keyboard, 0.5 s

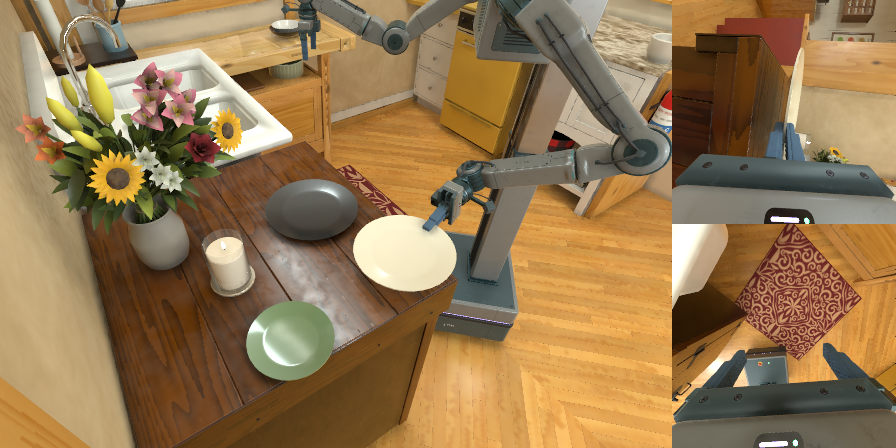R -108 562 1589, 0 100 0, 22 0 98, 110. L 226 681 709, -66 22 -72, -15 -97 -16, 4. Camera 1646, 0 68 73, 100 1 0

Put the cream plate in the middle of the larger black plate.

L> a1 r3 x4
